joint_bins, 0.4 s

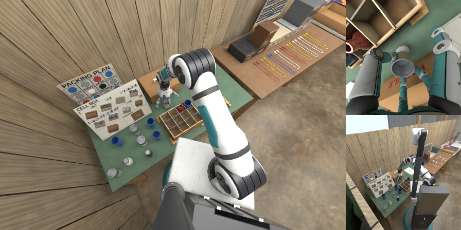R joints -40 57 87 0 36 -4, 510 385 110, 0 0 -100, 71 71 0, 49, tips 0 -32 146, 90 -29 144, 19 26 147, -20 27 146, -95 -31 143. Torso joints 861. Base. Camera 3 205 965, 41 10 -90, 24 -97 0

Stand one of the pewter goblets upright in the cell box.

129 94 157 128 133 131 55 128 128 128 128 128 128 128 128 128 128 128 128 128 128 128 128 128 128 128
